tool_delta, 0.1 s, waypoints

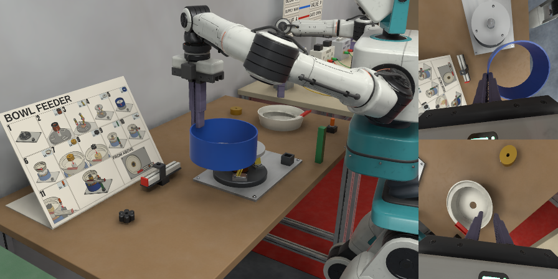R 282 549 1746, -2 97 -25, 8 25 96, 30. L -28 425 1114, 0 100 -1, 80 -1 -60, 3. Base. Camera 640, 0 39 92, 100 0 0

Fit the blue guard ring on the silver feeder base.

R500499500500500500500 L548488483499501453497 B500500500
